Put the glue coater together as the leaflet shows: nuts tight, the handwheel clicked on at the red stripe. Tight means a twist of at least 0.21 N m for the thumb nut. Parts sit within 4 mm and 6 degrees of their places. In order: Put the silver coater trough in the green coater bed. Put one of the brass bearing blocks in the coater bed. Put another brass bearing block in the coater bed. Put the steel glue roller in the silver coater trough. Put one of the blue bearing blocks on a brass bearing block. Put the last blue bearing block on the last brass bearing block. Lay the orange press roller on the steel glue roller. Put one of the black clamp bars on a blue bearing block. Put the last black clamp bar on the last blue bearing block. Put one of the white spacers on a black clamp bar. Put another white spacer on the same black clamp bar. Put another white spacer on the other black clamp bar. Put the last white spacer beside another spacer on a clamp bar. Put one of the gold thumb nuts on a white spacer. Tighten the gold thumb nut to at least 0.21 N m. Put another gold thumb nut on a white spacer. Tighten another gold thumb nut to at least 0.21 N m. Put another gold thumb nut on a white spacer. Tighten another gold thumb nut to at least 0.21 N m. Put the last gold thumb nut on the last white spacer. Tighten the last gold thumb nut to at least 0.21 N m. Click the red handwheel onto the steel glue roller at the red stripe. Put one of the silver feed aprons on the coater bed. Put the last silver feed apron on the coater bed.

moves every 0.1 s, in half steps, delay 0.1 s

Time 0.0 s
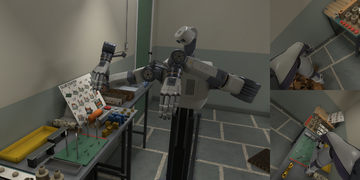C517 R460584548500600500469500405096t515488623i521606624m504606625r487607622l472604602e449601619 L536583464500600500531500595096t515512623i521394624m504394625r487393622l472396602e622562479

hold
B505500500
B519500500
B534500500
B544500500
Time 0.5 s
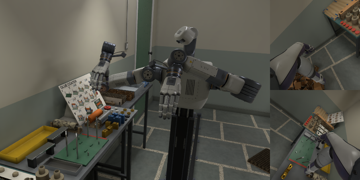C517 R458584543500600499469499405096t515488623i521606624m504606625r487607622l472604602e447601612 L534582459500600499531501595096t515512623i521394624m504394625r487393622l472396602e620562473

B544500500
B533500500
B515500500
B501500497
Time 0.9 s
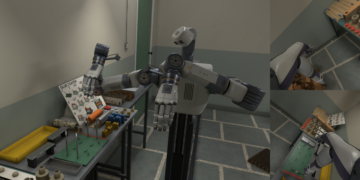C517 R453585526500600501469501405096t515488623i521606624m504606625r487607622l472604602e443600598 L529584442500600501531499595096t515512623i521394624m504394625r487393622l472396602e616562459

B497500491
B498500484
B500500477
B500500471
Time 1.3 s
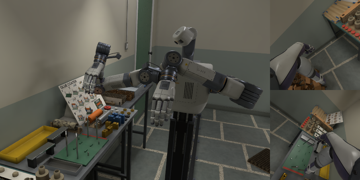C517 R452584535500600500465500406096t515488623i521606624m504606625r487607622l472604602e444601605 L524582447500600500535500594096t515512623i521394624m504394625r487393622l472396602e611562459

B501500465
B500500458
B500500452
B500500447
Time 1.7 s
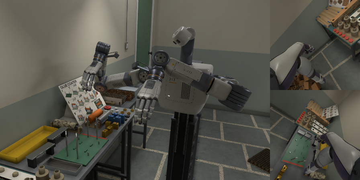C517 R448584550500600500454500411096t515488623i521606624m504606625r487607622l472604602e448601621 L509582455500600500546500589096t515512623i521394624m504394625r487393622l472396602e597562456

B500500441
B500500437
B500500432
B500500429
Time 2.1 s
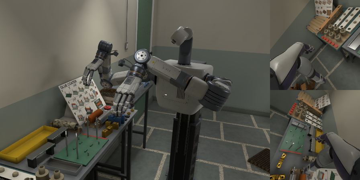C517 R445584574500600500439500421096t515488623i521606624m504606625r487607622l472604602e459601644 L488583470500600500561500579096t515512623i521394624m504394625r487393622l472396602e574562455

B500500424
B500500420
B500500418
B500500417
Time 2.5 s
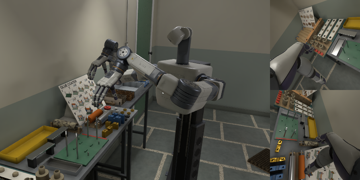C517 R447584606500600500422500437096t515488623i521606624m504606625r487607622l472604602e477601670 L466583494500600500578500563096t515512623i521394624m504394625r487393622l472396602e546562460

B500500415
B500500413
B500500412
B500500412
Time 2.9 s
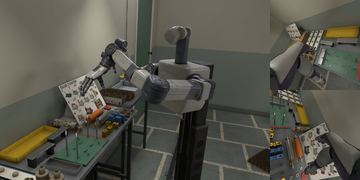C517 R459584638500600500409500459096t515488623i521606624m504606625r487607622l472604602e504601693 L448583525500600500591500542096t515512623i521394624m504394625r487393622l472396602e518562472

B500500412
B500500413
B500500415
B500500417
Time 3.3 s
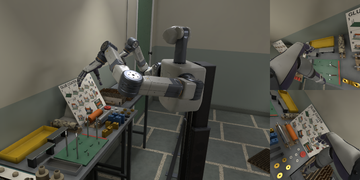C517 R478584667500600500401500483096t515488623i521606624m504606625r487607622l472604602e536601709 L439583561500600500599500517096t515512623i521394624m504394625r487393622l472396602e493562491

B500500420
B500500423
B500500426
B500500430
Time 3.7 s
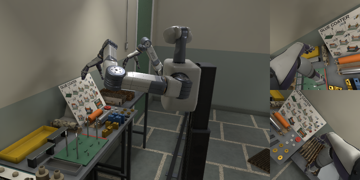C517 R502584688500600500400500506096t515488623i521606624m504606625r487607622l472604602e567601715 L439583593500600500600500494096t515512623i521394624m504394625r487393622l472396602e476562513

B500500434
B500500438
B500500444
B500500450
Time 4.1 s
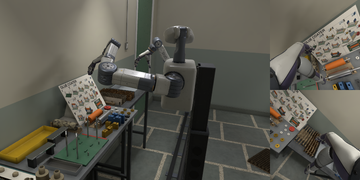C517 R523584700500600500403500524096t515488623i521606624m504606625r487607622l472604602e593601716 L445583619500600500597500476096t515512623i521394624m504394625r487393622l472396602e466562534

B500500456
B500500461
B500500467
B500500473
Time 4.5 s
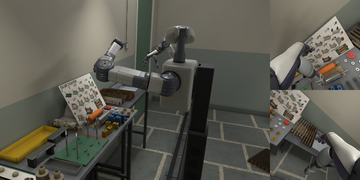C517 R538584706500600500407500536096t515488623i521606624m504606625r487607622l472604602e609601713 L451583634500600500593500465096t515512623i521394624m504394625r487393622l472396602e461562548

B500500480
B500500487
B500500494
hold
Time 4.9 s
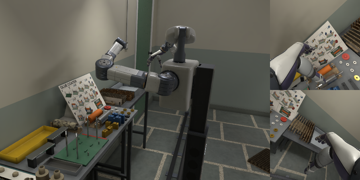C517 R544584708500600500408500540096t515488623i521606624m504606625r487607622l472604602e615601712 L453583640500600500592500461096t515512623i521394624m504394625r487393622l472396602e460562553

hold
L497502486500504500500t500492501i500507501m500508500r500508500l500506503
L496504470500508500500t500496501i500503501m500501500r500506500l500504502
L492506455500510500500t500483503i500509502m500506500r500508500l500506503
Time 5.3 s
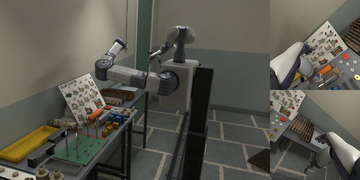C517 R544584708500600500408500540096t515488623i521606624m504606625r487607622l472604602e615601712 L453583637500600500591500458093t515507624i521399625m504398625r488399622l472400605e459563549

L489508443500514500500t500494500i500505500m500505500r500505500
L487510429500518500500t500497500i500504500m500505500r500505500l500504502
L485512419500520500500t500502499i500501499m500505500l501500500
L483514408500522500500t500494500i500503500m500503500l500501501
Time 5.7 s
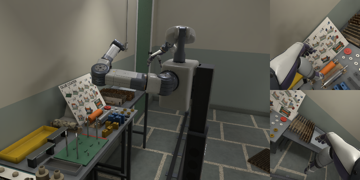C517 R544584708500600500408500540096t515488623i521606624m504606625r487607622l472604602e615601712 L450585623500600500585501447082t515501625i521404626m504403625r488405622l472404606e457567533

L480514399499524499500t500481500i500509501m500506500e507526381
L481514395499526499500t500496500i500502500m500502500e517524377
L483516397500526500500t500508499i500498499m500499500e525528383
L483516399500526500500m500498500e534526389
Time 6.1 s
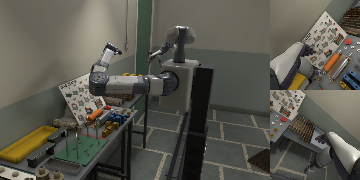C517 R544584708500600500408500540096t515488623i521606624m504606625r487607622l472604602e615601712 L446588601499600500574501433071t515493625i521408626m504407625r488405622l472405607e460573508

L481514401499526499500
L480514399499526499500i500499500
L481516401501524499500
L480518399501524499500
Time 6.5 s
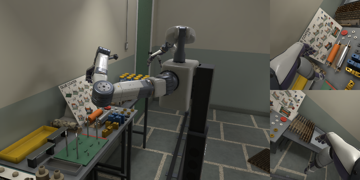C517 R544584708500600500408500540096t515488623i521606624m504606625r487607622l472604602e615601712 L442591580500600500560500420080t515501624i521406625m504406625r488405622l472406607e470578487

L479516398500526500500
L480514399500526500500
L481514401499526499500
L480512399499526499500
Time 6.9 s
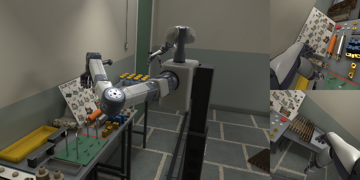C517 R544584708500600500408500540096t515488623i521606624m504606625r487607622l472604602e615601712 L438595559500600500544500410080t515501624i521406625m504406625r488405622l472406607e483579471

L479510401500526500500
L479512398500526500500
L480512399499526501500
L481514398499526501500
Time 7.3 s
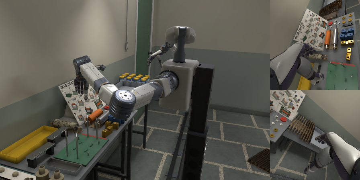C517 R544584708500600500408500540096t515488623i521606624m504606625r487607622l472604602e615601712 L434597538500600501526501403080t515501624i521406625m504406625r488405622l472406607e494577462

L481516398499526499500
L481516398499526499500
L481516401500526500500
L481516398499526501500
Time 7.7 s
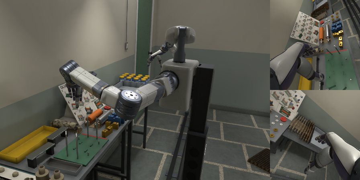C517 R544584708500600500408500540096t515488623i521606624m504606625r487607622l472604602e615601712 L430600516500600501508501400080t515501624i521406625m504406625r488405622l472406607e498576459

L480520397499526501500
L479522398499526499500
L477524399499526499500
L477528402497526500500e469506519
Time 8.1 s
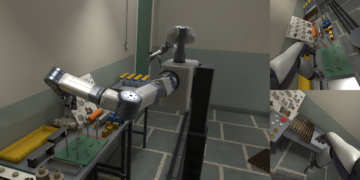C517 R544584708500600500408500540096t515488623i521606624m504606625r487607622l472604602e615601712 L426605494500600501489501401080t515501624i521406625m504406625r488405622l472406607e496577461

L478534409497524500500e464504524
L482548428497520500500
L488560453497514500500
L492560477
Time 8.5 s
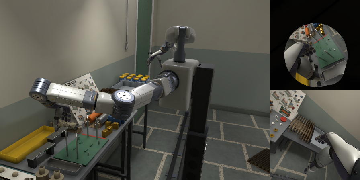C517 R544584708500600500408500540096t515488623i521606624m504606625r487607622l472604602e615601712 L422614479500600501475501403080t515501624i521406625m504406625r488405622l472406607e490579465

L494552491
L497542500
L499530501
L499516501
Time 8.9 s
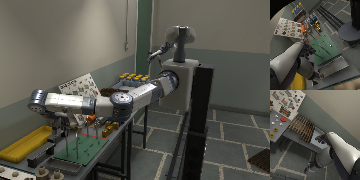C517 R544584708500600500408500540096t515488623i521606624m504606625r487607622l472604602e615601712 L421623478500600500474500403080t515501624i521406625m504406625r488405622l472406607e490581465

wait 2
L500500500
L500502500
L500512500
L500522500
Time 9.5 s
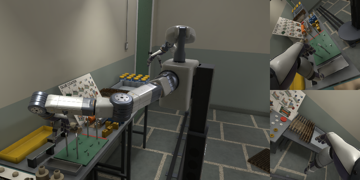C517 R544584708500600500408500540096t515488623i521606624m504606625r487607622l472604602e615601712 L421624478500600500474500403080t515501624i521406625m504406625r488405622l472406607e490582465

L500534500
L500542500
L500552500
L500560500
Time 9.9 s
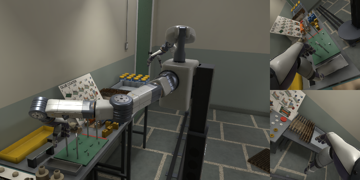C517 R544584708500600500408500540096t515488623i521606624m504606625r487607622l472604602e615601712 L421632478500600500474500403080t515501624i521406625m504406625r488405622l472406607e490584466

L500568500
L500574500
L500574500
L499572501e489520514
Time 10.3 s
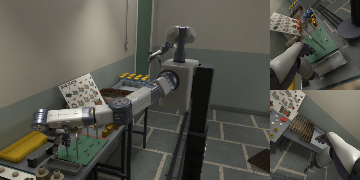C517 R544584708500600500408500540096t515488623i521606624m504606625r487607622l472604602e615601712 L421647478500600500474500403080t515501624i521406625m504406625r488405622l472406607e489589467

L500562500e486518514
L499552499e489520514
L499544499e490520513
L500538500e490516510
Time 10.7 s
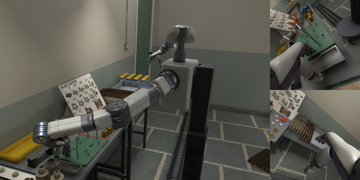C517 R544584708500600500408500540096t515488623i521606624m504606625r487607622l472604602e615601711 L421660478500600500474500403080t515501624i521406625m504406625r488405622l472406607e486593471

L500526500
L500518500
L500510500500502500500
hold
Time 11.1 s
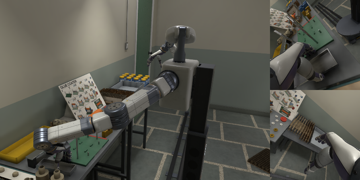C517 R544584708500600500408500540096t515488623i521606624m504606625r487607622l472604602e615601712 L421664478500600501474501403080t515501624i521406625m504406625r488405622l472406607e485594472

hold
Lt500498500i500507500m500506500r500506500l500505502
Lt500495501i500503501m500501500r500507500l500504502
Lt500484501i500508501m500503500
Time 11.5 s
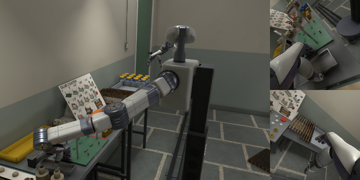C517 R544584708500600500408500540096t515488623i521606624m504606625r487607622l472604602e615601712 L421664478501600501473502404078t515501624i521407625m504409625r488408622l472408608e485595472

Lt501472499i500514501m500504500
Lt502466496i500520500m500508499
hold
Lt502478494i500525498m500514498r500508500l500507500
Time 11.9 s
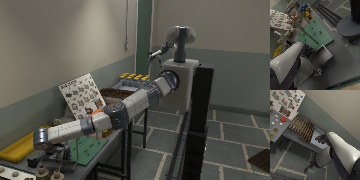C517 R544584708500600500408500540096t515488623i521606624m504606625r487607622l472604602e615601712 L421664478501600502473502404055t515480625i521409625m504411625r488412622l472411609e485595472

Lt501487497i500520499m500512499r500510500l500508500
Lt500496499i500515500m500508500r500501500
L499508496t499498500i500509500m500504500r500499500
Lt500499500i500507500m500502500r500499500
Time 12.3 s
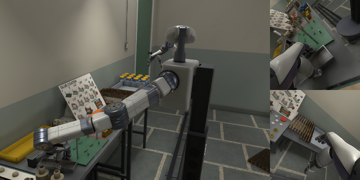C517 R544584708500600500408500540096t515488623i521606624m504606625r487607622l472604602e615601712 L421664478500600501473501404056t516485624i521413625m504415625r487416622l472419609e485595472

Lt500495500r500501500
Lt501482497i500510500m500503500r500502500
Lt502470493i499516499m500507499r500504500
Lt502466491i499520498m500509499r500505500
